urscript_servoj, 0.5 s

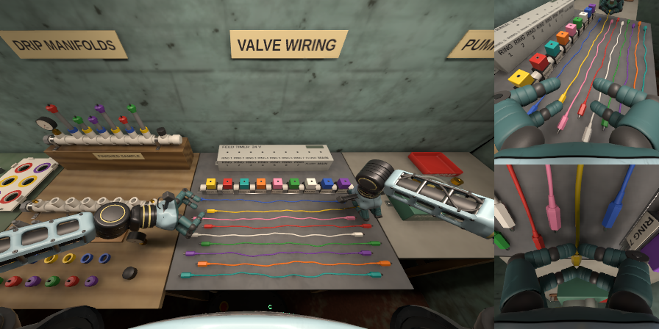R joints 56 75 -79 110 56 -84 35, 411 -424 28, 4 -35 -94, 100 9 1, 0, tips 19 -8 108, 19 9 109, -19 6 109, -19 -6 109. L joints 53 88 -92 132 140 -14 5, 366 140 104, 35 -81 -48, -92 -40 1, 38, tips 19 27 112, 19 -27 112, -19 -27 112, -19 27 112. Torso joints 694. Base. Head 0 49. Camera 131 -1 592, 66 0 -75, 0 -100 0
servoj([0.9790, 1.3160, -1.3764, 1.9201, 0.9822, -1.4595, 0.6082]) # right
rq_move(254) # right
set_thumb([0.019, -0.008, 0.108]) # right
set_index([0.019, 0.009, 0.109]) # right
set_middle([-0.019, 0.006, 0.109]) # right
set_ring([-0.019, -0.006, 0.109]) # right
servoj([0.9320, 1.5328, -1.6033, 2.3009, 2.4381, -0.2418, 0.0836]) # left
rq_move(168) # left
set_thumb([0.019, 0.027, 0.112]) # left
set_index([0.019, -0.027, 0.112]) # left
set_middle([-0.019, -0.027, 0.112]) # left
set_ring([-0.019, 0.027, 0.112]) # left
set_torso([0.694])
set_base([0.000, 0.000, 0.0000])
set_head([-0.0013, 0.8496])

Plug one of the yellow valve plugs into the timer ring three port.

servoj([1.0514, 1.3503, -1.2521, 1.9592, 1.3103, -1.4919, 0.5102]) # right
rq_move(255) # right
set_thumb([0.019, -0.006, 0.107]) # right
set_index([0.019, 0.005, 0.106]) # right
set_middle([-0.019, 0.003, 0.106]) # right
set_ring([-0.019, -0.002, 0.106]) # right
servoj([0.7544, 1.3030, -1.3855, 2.1845, 2.7161, -0.2619, -0.1882]) # left
set_index([0.019, -0.028, 0.112]) # left
set_middle([-0.019, -0.028, 0.112]) # left
set_ring([-0.019, 0.028, 0.112]) # left
set_torso([0.695])
set_base([0.000, 0.000, 0.0002])
